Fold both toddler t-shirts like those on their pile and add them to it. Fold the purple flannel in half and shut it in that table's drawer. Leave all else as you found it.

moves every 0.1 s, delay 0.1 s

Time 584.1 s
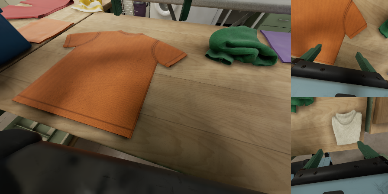C557 R610494255500600500598500482110e618477189 L501516304500600500598500482110e433496297 E511557

hold
R500498500 L500498500
R500494499e500494499 L500493499e500493498
R499488498e500487497 L500487499e500487496
R499482498e499480496 L500482499e499482495
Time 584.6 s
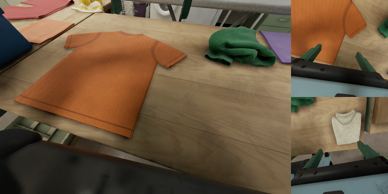C557 R610494256500600500598500482110e618478189 L501515304500600500598500482110e433497297 E511557

R500478499501500500500e498476497 L500479499501500500500e500479494
R500475500e497474498 L500475499e501477493
R500474500e496474499 L500474499e502477494
R500477500e497475499 L500477500e501479494
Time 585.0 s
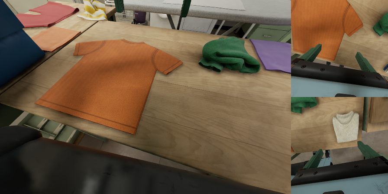C557 R611494259500600501598500482110e618478192 L502515308500600501598500482110e434498298 E511557

R500480500e498477498 L500480500e500479495
R500482500e499478498 L500482500e500480495
R500481500e499478498 L500481501e500480495
R500479500e498477499 L500479501e501479495
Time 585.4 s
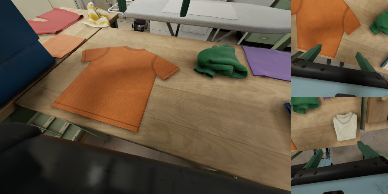C557 R611495262500600501598500482110e618478194 L503516311500600501598500482110e435499299 E511557

R500480500e498478499 L500480500e500480496
R500481501e498478499 L500481500e500481496
R501480501e498478499 L500480501e501480496
R500480500e498479500 L500480501e501480496
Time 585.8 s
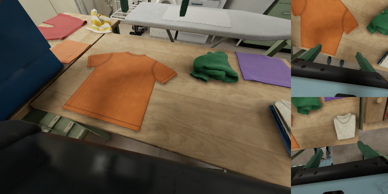C557 R612496265500600501598500482110e617478197 L503517314500600501598500482110e436500300 E511557

R500481500e499480499 L500481500e500481496
R500481500e499480500 L500481500e500480496
R500481501e499479500 L500481500e500480496
R500480501e498479500 L500480500e501480496
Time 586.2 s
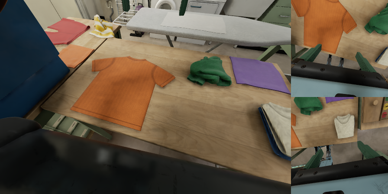C557 R612496268500600501598500482110e617478199 L504518317500600501598500482110e437500301 E511557

R501481501e498480501 L500481501e501480496
R501482500e499481501 L500482501e501481497
R500483501e500481500 L501484500499500500500e501482497
R500487501e501482500 L501487500e499483498
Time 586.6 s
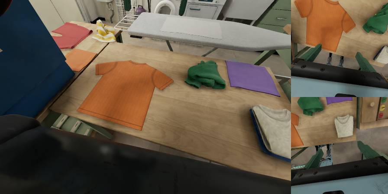C557 R613497271500600501598500482110e617478202 L504518320500600500598500482110e438500302 E511557

R500493501499500500500e501489501 L500493501
hold
hold
hold
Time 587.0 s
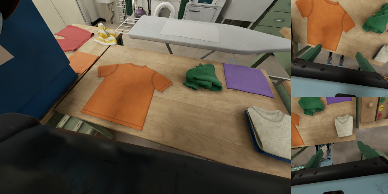C557 R613499272500600499598500482110e618478203 L505521321500600500598500482110e438500302 E511557

hold
hold
E496499
E477497
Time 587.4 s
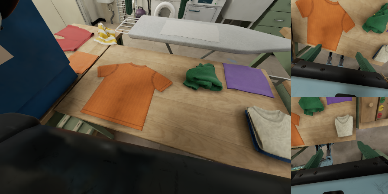C557 R613499272500600500598500482110e618478203 L505520321500600500598500482110e438500302 E511557

E446493
E413489
E389486
E380484
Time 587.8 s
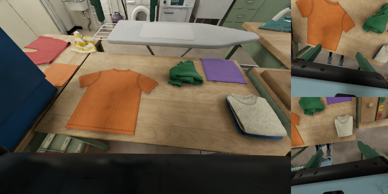C555 R600499298500600500600500506110e621478232 L483521319500600500600500506110e423501285 E497555

E389486
E415489
E450494
hold
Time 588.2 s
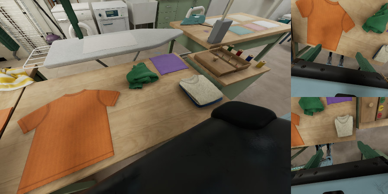C552 R561500334500600500587500549110e608479283 L446522302500600500587500549110e407502245 E471552

hold
hold
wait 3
E503500
E519501
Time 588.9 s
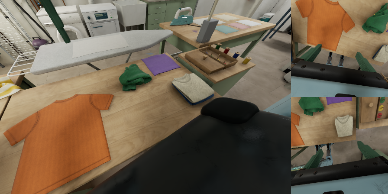C552 R556501336500600500585500553110e605479288 L443522299500600500585500553110e406502240 E469552

E546503
E579506
E609508
E633510
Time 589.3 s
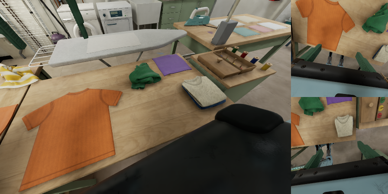C552 R572500326500600500592500539110e613479271 L454522307500600500592500539110e409502255 E478552

E647511
E652512
E645511
E627510
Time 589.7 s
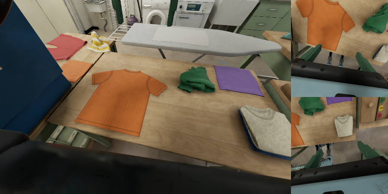C555 R614499269500600500598500480110e617478200 L507521320500600500598500480110e440501303 E512555

E601508
E568505
hold
hold
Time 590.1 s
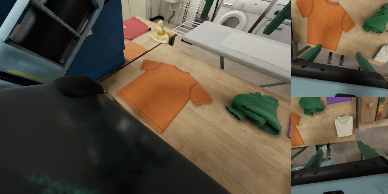C557 R619499212500600500577500436110e589478150 L548520307500600500577500436110e480500323 E540557

hold
hold
hold
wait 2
R500498500 L500498500
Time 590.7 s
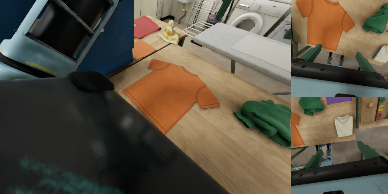C557 R618499206500600500574500432110e585477145 L552520305500600500574500432110e485500324 E543557

R500492499e500493499 L500491500e500492499
R499483499e500485498 L499483499e499484498
R499476499501500499500e498479499 L499476499e498477496
R499473499e497477502 L499472500501500499500e499475494
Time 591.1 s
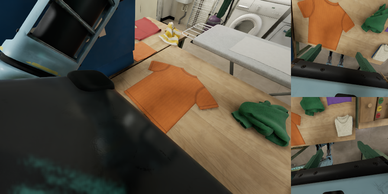C557 R618498207500600500574500432110e586479146 L552519305500600500574500432110e486501325 E543557

R499474500e497477503 L500473500e499476494
R499478500e498479501 L500478500500500500500e499479496
R500479500e498479500 L500480500e499480496
R501481500e499479499 L500482500e499481497
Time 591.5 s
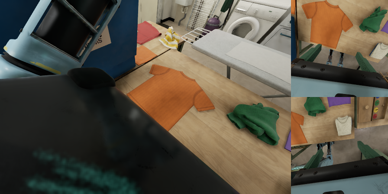C557 R620496208501600501574500432110e586478148 L554518308501600500574500432110e487500324 E543557

R500480500e498477500 L500480500e499479496
R500481500e499478500 L501481500e499480496
R501486501e500480499 L501487501e499483497
R502496502499500501500e502487499 L501497502499500501500e499491500
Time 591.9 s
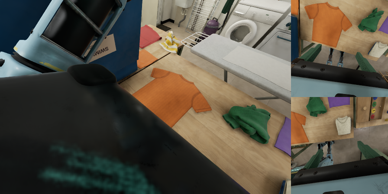C557 R623498211501600501574500432110e588479151 L557519310501600500574500432110e490502325 E543557

R502501502 L501502501
hold
L500499500
R499498499
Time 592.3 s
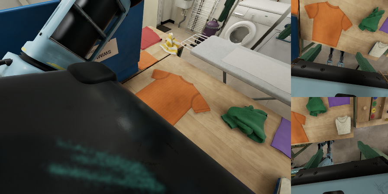C557 R624502213500600499574500432110e590479152 L558523312500600499574500432110e490503326 E543557

hold
B507501495
B522503485
B536504476
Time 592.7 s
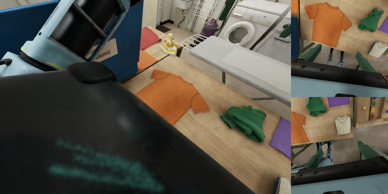C557 R624501213500600500574500432110e590479153 L558522312500600500574500432110e490503327 E543557

B540505473
B534504478
B519503488
hold
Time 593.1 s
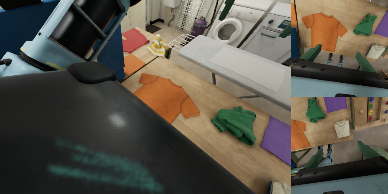C558 R624502213499600499574500432110e588479150 L558523312499600499574500433110e488502324 E543557

hold
hold
hold
hold
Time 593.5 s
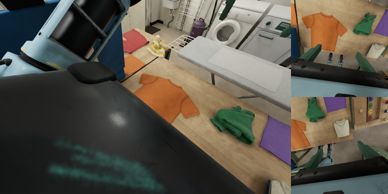C557 R624501213500600500574500432110e590479153 L558523312500600500574500432110e491503327 E543557

hold
hold
hold
hold
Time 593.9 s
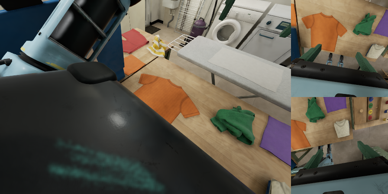C557 R624501213500600500574500432110e590479153 L558523312500600500574500432110e491503326 E543557

hold
E488502
E461507
E429513
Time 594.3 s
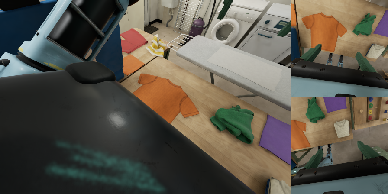C558 R625501216500600500575500434110e592479155 L556523313500600500575500434110e488503326 E542558

E405517
E399518
E413516
E444510
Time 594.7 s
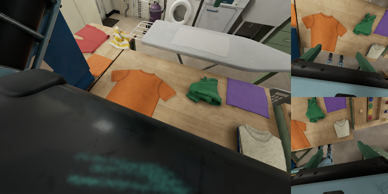C562 R621500265500600500594500467110e614478196 L521521330500600500594500467110e453501316 E520561

hold
hold
hold
hold
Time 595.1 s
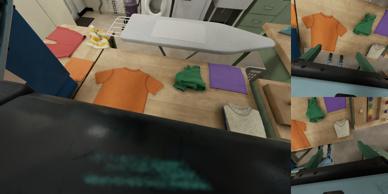C563 R615499282500600500598500481110e618477213 L507521332500600500598500481110e442501309 E512563

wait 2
L501509500500500500460e498500501
L503519500500500500460e494501501
L504527500500500500460e492499500
L505532501500500500460e491498499
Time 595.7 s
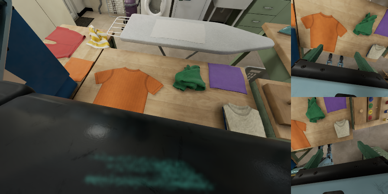C563 R615499283500600500598500481110e618477213 L508525332500600500598500481093e441501309 E511563

L506536501500500500461e494502501
L507539500e498510505
L506544501e497518508
L505546502e497519508
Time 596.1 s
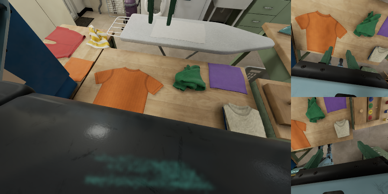C563 R615499282500600500598500481110e618477213 L510540332500600500598500481040e438502310 E511563

L506548502
L507549501
L507551502
L505551502
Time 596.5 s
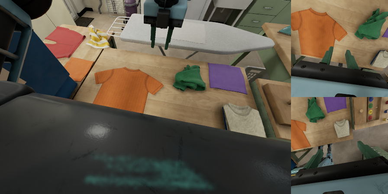C563 R615499283500600500598500481110e618477213 L513562333500600500598500481040e439512314 E511563

L505552502
L506550501
L506548501
L506545501
